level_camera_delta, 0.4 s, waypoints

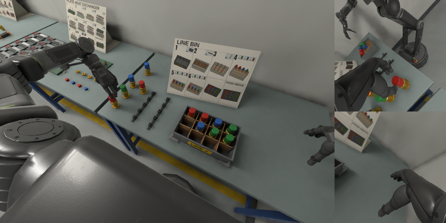R 496 449 157, 0 100 0, 46 0 89, 96, tips 15 -12 123, 21 106 124, 4 106 125, -13 107 122, -28 104 102. L -295 515 461, 0 100 0, -73 0 68, 41, tips 15 -19 124, 23 -75 125, 6 -75 125, -10 -40 66, -22 -39 59. Base. Head 28 56. Camera 1476, 0 83 56, 100 0 0

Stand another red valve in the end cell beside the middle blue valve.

R500500500 L500536500500500500501t500500500m500500500l500500500 B500500500
